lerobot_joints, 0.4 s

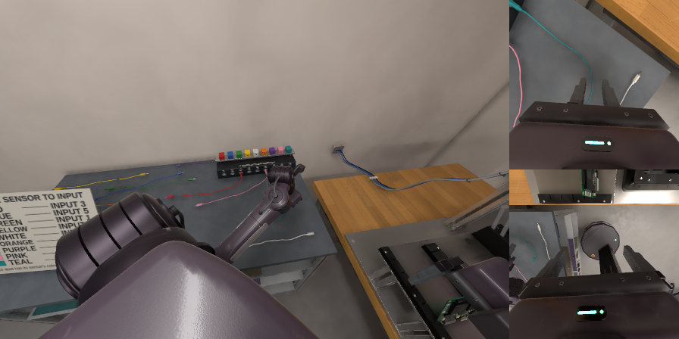R joints 147 46 -115 137 -74 39 -149, 325 -159 1167, 0 0 -100, -56 -83 0, 110. L joints 2 1 -7 112 34 -94 -37, 505 217 929, 34 -6 -94, -18 -98 0, 30. Torso joints 799. Base. Head 42 45. Camera 115 54 1513, 52 47 -71, 67 -74 0
{"right_j1.pos": 147.3, "right_j2.pos": 45.7, "right_j3.pos": -115.3, "right_j4.pos": 136.6, "right_j5.pos": -74.3, "right_j6.pos": 39.0, "right_j7.pos": -148.5, "right_grip.pos": 100, "left_j1.pos": 2.4, "left_j2.pos": 1.1, "left_j3.pos": -6.6, "left_j4.pos": 111.9, "left_j5.pos": 34.0, "left_j6.pos": -94.3, "left_j7.pos": -37.2, "left_grip.pos": 27, "t1.pos": 799.4, "forward.pos": 0.0, "left.pos": 0.0, "turn_left.pos": 0.0, "pan.pos": 42.1, "tilt.pos": 45.1}

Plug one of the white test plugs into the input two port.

{"right_j1.pos": 147.3, "right_j2.pos": 45.7, "right_j3.pos": -115.3, "right_j4.pos": 136.6, "right_j5.pos": -74.3, "right_j6.pos": 39.0, "right_j7.pos": -148.5, "right_grip.pos": 100, "left_j1.pos": 1.9, "left_j2.pos": -3.6, "left_j3.pos": -10.8, "left_j4.pos": 110.5, "left_j5.pos": 28.2, "left_j6.pos": -93.7, "left_j7.pos": -43.5, "left_grip.pos": 27, "t1.pos": 799.4, "forward.pos": 0.0, "left.pos": 0.0, "turn_left.pos": 0.0, "pan.pos": 42.1, "tilt.pos": 45.1}
